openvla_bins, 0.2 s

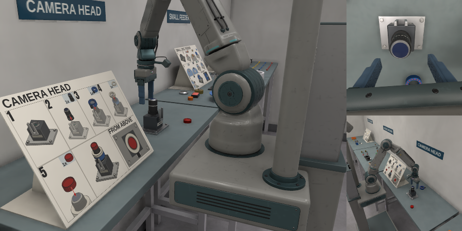R -106 -68 1157, -1 95 30, -29 28 -91, 82. Base. Camera 409, 1 -95 -30

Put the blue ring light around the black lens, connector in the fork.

109 130 132 129 49 103 189 128 128 128
